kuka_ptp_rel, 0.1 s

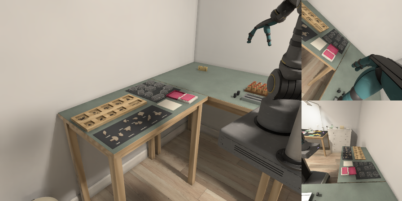R joints 46 -11 -14 107 32 67 -69, 302 -250 391, 0 0 -100, 100 0 0, 81, tips 13 -10 103, 18 89 104, 3 90 105. Torso joints 594. Base. Camera -188 762 584, 72 -54 -44, -61 -79 -2

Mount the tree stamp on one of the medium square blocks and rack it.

PTP_REL {A1 0.02, A2 0.00, A3 -0.05, A4 -0.01, A5 0.03, A6 0.04, A7 -0.06}
SET_base({forward 23.9, left -1.6, turn_left 0.70})
